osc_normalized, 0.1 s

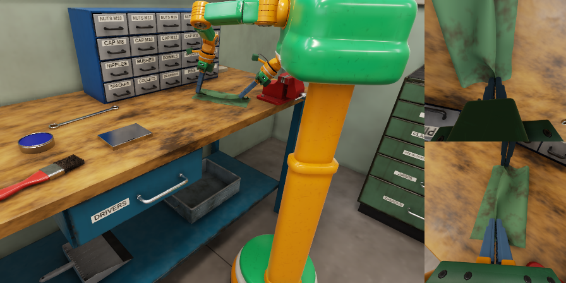R 296 203 917, 14 65 -75, 98 -21 -1, 3. L 355 396 916, 6 21 -97, -96 29 0, 2. Camera -830 361 1293, 88 -3 -48, -1 -100 4

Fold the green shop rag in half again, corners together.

[-0.018, 0.006, -0.024, 0.001, 0.006, -0.006, 0.89, -0.011, 0.001, -0.026, 0.000, 0.000, 0.000, 0.95]
